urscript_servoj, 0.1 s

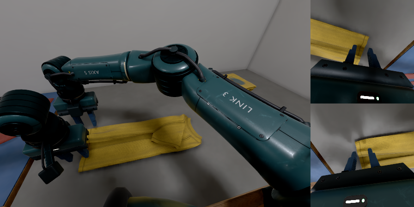R joints 102 -17 -105 51 -69 83 63, 474 145 847, -1 0 -100, 3 -100 0, 34. L joints 106 49 -102 134 87 -82 87, 350 154 846, 18 0 -98, -3 100 -1, 34. Torso joints 255. Base. Head -14 39. Camera 112 -21 1194, 75 -19 -63, -25 -97 0
servoj([1.7784, -0.2988, -1.8374, 0.8938, -1.2004, 1.4516, 1.1075]) # right
rq_move(177) # right
servoj([1.8487, 0.8497, -1.7808, 2.3416, 1.5241, -1.4241, 1.5246]) # left
rq_move(177) # left
set_torso([0.255])
set_base([0.000, 0.000, 0.0000])
set_head([-0.2491, 0.6810])

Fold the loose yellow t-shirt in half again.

servoj([1.7689, -0.3249, -1.8402, 0.8597, -1.1999, 1.4444, 1.1357]) # right
servoj([1.8437, 0.8373, -1.7819, 2.3477, 1.5151, -1.4220, 1.4998]) # left
set_base([0.000, 0.000, -0.0001])
set_head([-0.2478, 0.6836])
